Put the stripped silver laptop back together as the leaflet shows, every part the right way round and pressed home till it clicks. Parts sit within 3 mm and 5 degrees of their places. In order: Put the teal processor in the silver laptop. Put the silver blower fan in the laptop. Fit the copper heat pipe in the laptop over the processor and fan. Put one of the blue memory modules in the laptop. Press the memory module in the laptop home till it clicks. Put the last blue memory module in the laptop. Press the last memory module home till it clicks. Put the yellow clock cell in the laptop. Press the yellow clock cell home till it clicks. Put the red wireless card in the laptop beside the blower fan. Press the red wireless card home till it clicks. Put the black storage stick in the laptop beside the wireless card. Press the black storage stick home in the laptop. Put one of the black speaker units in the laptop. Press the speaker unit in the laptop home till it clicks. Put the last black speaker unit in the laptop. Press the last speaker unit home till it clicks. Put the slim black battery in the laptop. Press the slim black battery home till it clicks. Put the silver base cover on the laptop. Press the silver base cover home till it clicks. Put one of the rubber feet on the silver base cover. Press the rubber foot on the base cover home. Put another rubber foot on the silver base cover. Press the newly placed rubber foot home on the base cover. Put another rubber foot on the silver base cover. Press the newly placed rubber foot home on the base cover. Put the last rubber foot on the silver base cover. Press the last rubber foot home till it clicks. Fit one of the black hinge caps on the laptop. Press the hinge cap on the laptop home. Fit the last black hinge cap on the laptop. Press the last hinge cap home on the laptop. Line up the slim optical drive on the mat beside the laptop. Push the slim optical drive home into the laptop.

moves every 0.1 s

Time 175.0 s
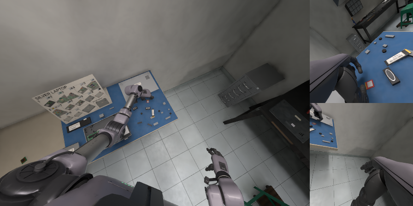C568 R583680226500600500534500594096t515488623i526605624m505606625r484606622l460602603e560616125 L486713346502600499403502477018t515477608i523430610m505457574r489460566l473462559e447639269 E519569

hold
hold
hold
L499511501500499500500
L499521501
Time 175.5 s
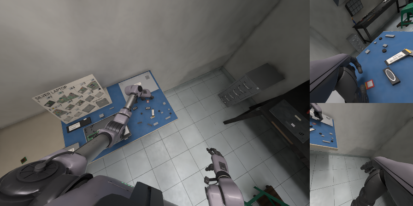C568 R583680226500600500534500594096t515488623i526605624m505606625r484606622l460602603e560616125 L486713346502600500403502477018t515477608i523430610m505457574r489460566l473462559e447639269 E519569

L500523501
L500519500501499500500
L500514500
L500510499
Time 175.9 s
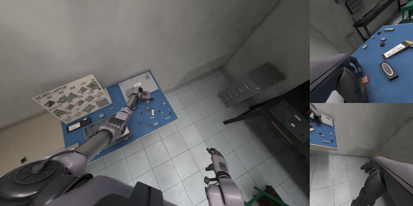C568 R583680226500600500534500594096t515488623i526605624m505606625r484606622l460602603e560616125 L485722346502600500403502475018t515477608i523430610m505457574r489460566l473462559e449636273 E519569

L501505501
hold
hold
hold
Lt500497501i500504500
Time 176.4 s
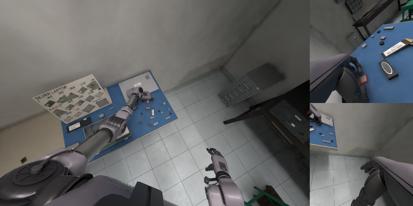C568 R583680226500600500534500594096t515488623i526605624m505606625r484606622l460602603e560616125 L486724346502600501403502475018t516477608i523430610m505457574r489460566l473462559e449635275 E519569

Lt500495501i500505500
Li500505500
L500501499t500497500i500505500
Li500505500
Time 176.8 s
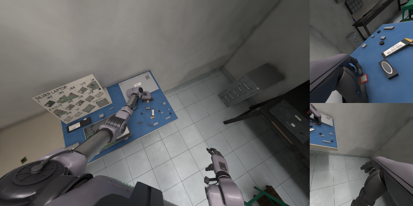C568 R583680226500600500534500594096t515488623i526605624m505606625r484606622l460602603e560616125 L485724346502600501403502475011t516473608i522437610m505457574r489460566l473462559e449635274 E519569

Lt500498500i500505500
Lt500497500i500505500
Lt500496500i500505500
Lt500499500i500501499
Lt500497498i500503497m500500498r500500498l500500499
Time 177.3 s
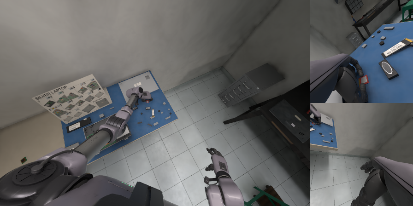C568 R583680226500600500534500594096t515488623i526605624m505606625r484606622l460602603e560616125 L485724346502600501403502475008t516472609i522441610m505457574r489460566l473462559e449636274 E519569

L500500499t501496498i500504497m500500497r500500497l500500497
L500497499t500495499i499505498m500500497r500500497
L500493500m500500497r500500497l500500498
L500489500m500500497r500500497l500500498
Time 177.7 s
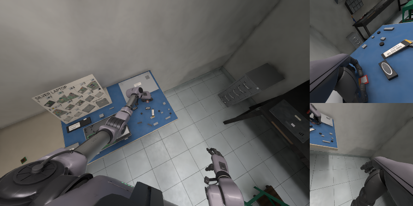C568 R583680226500600500534500594096t515488623i526605624m505606625r484606622l460602603e560616125 L485723346502600500403502475008t515472609i522441610m505457571r489460563l473462557e449636273 E519569

L500485501m500500497r500500497l500500498
L500482500
L500485500t501494498m500500497r500499498l500499498
L500492500
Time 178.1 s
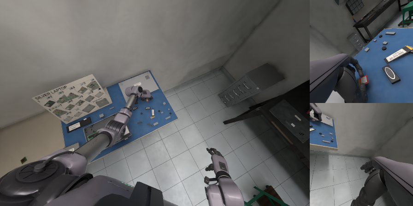C568 R583680226500600500534500594096t515488623i526605624m505606625r484606622l460602603e560616125 L485716346502600501403502475008t515472609i522441610m505457567r489460560l473462554e447639269 E519569

hold
Lm500499498r500499498l500499499
hold
L499494499500501500500
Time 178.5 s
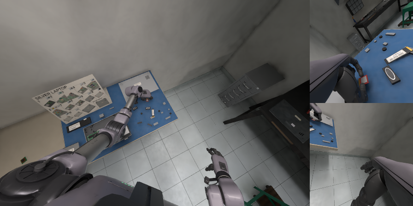C568 R583680226500600500534500594096t515488623i526605624m505606625r484606622l460602603e560616125 L485716346502600501403502475009t515472609i522441610m505456564r488458557l472461553e447639269 E519569

L497483497
L489479491500503500500
L477483482500507500500
L464490471500511500500
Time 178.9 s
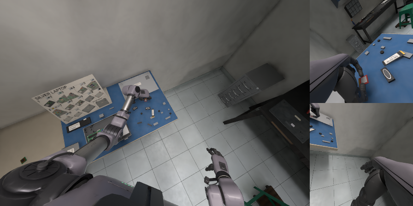C568 R584680226500600500534500594096t515488623i526605624m505606625r484606622l460602603e560616125 L481709342502600501402502480009t515472609i522441610m505456564r488458557l472461553e442642263 E519569

L455497464499513500500
L450500460499515500500
L449501459500516500500
L449501459500516500500
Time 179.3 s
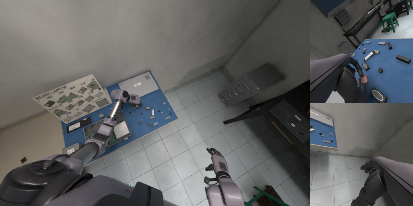C568 R583680226500600500534500594096t515488623i526605624m505606625r484606622l460602603e561616125 L461707328502600501400502500009t515472609i522441610m505456564r488458557l472461553e423645253 E519569

L449501458499516500500
L448501458499516500500
L448501459499516500500
L448501459499515500500
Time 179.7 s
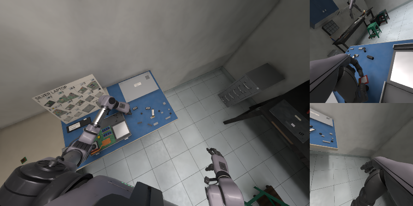C568 R583680226500600500534500594096t515488623i526605624m505606625r484606622l460602603e561616125 L440708311501600501402501522009t515472609i522441610m505456564r488458557l472461553e402640243 E519569

L448501459499515500500
L448501458500516500500
L449500459500516500500
L449500459499515500500
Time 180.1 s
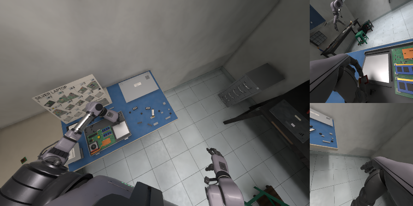C568 R583680226500600500534500594096t515488623i526605624m505606625r484606622l460602603e561616125 L419708295501600501410501543009t516472609i522441610m505456564r488458557l472461553e381628236 E519569

L449500460499515500500
L450500460500515500500
L450500459500515500500
L449501459499515501500
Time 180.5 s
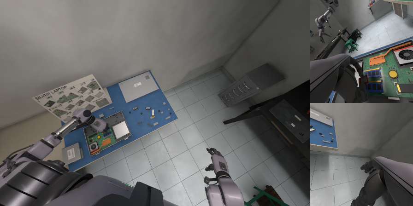C568 R583680226500600500534500594096t515488623i526605624m505606625r484606622l460602603e561616125 L401708280501600501419501559009t516472609i522441610m505456564r488458557l472461553e366612233 E519569

L449500459499516501500
L453502462500515500500
L458506466500513500500
L468514475499509500500
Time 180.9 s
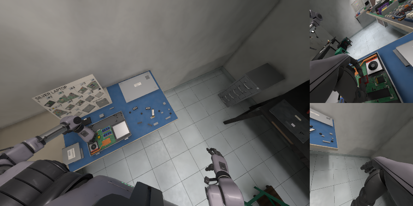C568 R583680226500600500534500594096t515488623i526605624m505606625r484606622l460602603e561616125 L378709263501600501435500576009t516472609i522441610m505456564r488458557l472461553e359600232 E519569

L482521485499505501500
L495520494500502501500
L500511499
hold
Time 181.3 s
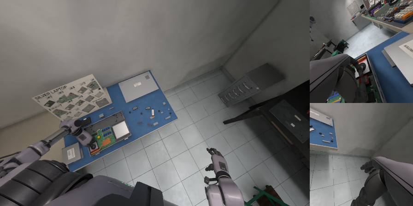C568 R584680226500600500534500594096t515488623i526605624m505606625r484606622l460602603e560616125 L373716259501600500439500579009t516472609i522441610m505456564r488458557l472461553e363608228 E519569

hold
hold
hold
hold
L500500499
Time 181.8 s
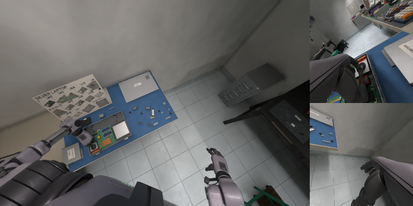C568 R583680226500600500534500594096t515488623i526605624m505606625r484606622l460602603e560616125 L373716259500600500439500579009t516472609i522441610m505456564r488458557l472461553e363608228 E519569

hold
hold
hold
L499505501499501501500
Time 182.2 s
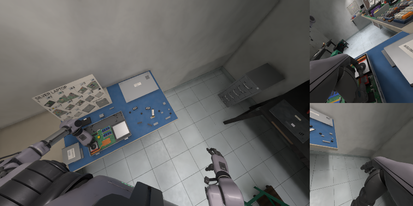C568 R583680226500600500534500594096t515488623i526605624m505606625r484606622l460602603e560616125 L373716259500600500439500579009t516472609i522441610m505456564r488458557l472461553e363608228 E519569

L499509501499501502500
L501510501500501502500
L500507500
L500505500
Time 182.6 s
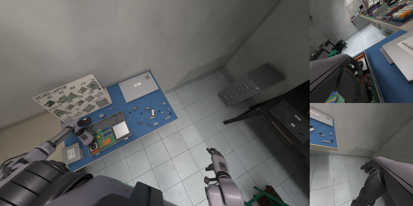C568 R583680226500600500534500594096t515488623i526605624m505606625r484606622l460602603e560616125 L373719259498600500440499580009t516472609i522441610m505456564r488458557l472461553e367613227 E519569

L500504500
hold
hold
Lt501496498i500503499
Lt500499500i500501500
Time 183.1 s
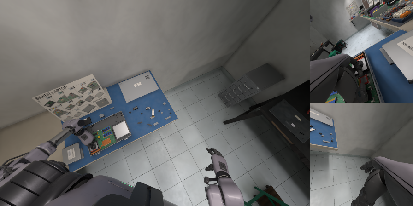C568 R583680226500600500534500594096t515488623i526605624m505606625r484606622l460602603e560616125 L373719259498600499440500580009t516472609i522441609m505456564r488458557l472461553e367613227 E519569

Lt500501500i500499500
hold
Lt500501500i500498500
Lt500502500
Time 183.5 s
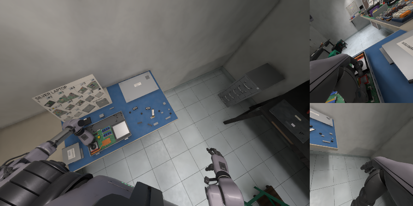C568 R583680226500600500534500594096t515488623i526605624m505606625r484606622l460602603e560616125 L373720259498600499440500580010t516473609i522441608m505456564r488458557l472461553e367613227 E519569

Lt500504500i500495501
Lt500503500i500494502
Lt500501500
Lt500499500i500494503
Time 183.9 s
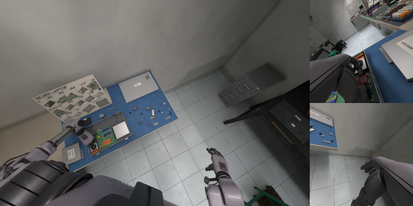C568 R583680227500600500534500594096t515488623i526605624m505606625r484606622l460602603e560616125 L372720260498600499440499580014t516476609i522438608m505456564r488458557l472461553e367613227 E519569

hold
L501501498i500494503
L501500498
L501496498i500494503
L501493498
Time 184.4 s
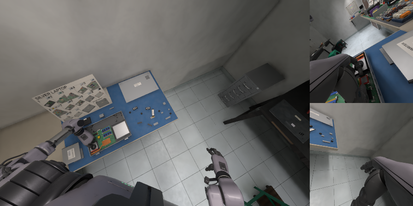C568 R584680226500600500534500594096t515488623i526605624m505606625r484606622l460602603e560616125 L373718259498600499440499580016t516475609i523434611m505456564r488458557l472461553e366612227 E519569

L500494499
Li500499500
Li500501500
hold
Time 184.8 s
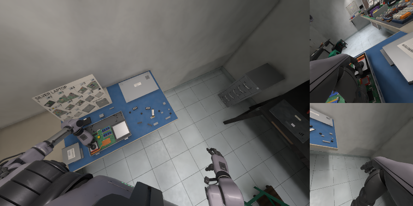C568 R583680226500600500534500594096t515488623i526605624m505606625r484606622l460602603e560616125 L373717259498600500440499580016t516475609i523433611m505456564r488458557l472461553e365610227 E519569

L499500501i500501499
L496499508504500501500t500499500i500500499m500501504r500501503l500501503
L493499515508500502500i500500499m500500506r500501505l500501504
L493502513508500502500t500498500m500501507r500502506l500501505
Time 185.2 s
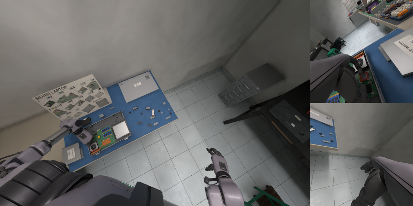C568 R583680226500600500534500594096t515488623i526605624m505606625r484606622l460602603e560616125 L371717263496600507440492580015t516475609i523434610m505456569r489459561l473462556e364608228 E519569

L497507506m500500505r500501505l500501504
L500508501m500500504r500500504
L501507500
L500506501
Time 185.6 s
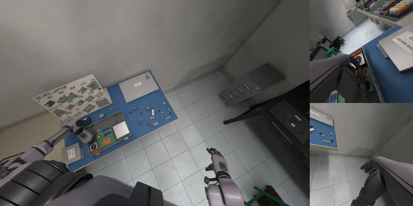C568 R583680226500600500534500594096t515488623i526605624m505606625r484606622l460602603e560616125 L370719264496600508440491580013t516473609i523435607m505456574r489460566l473462559e365610228 E519569

hold
Li500498504
hold
L500502501t500503500i501494505
L499493502i501493505
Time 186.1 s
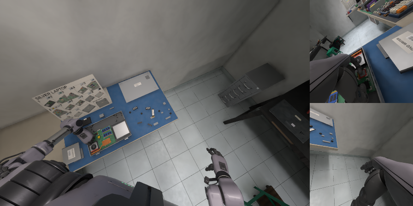C568 R583680226500600500534500594096t515488623i526605624m505606625r484606622l460602603e560616125 L370719264496600508440491580014t516475609i523434609m505456574r489460566l473462559e365610228 E519569

L501481502i501492504
L508473504501498500500i500496501
L517472507500495499500i500501498
L533482514499491498500i500503498
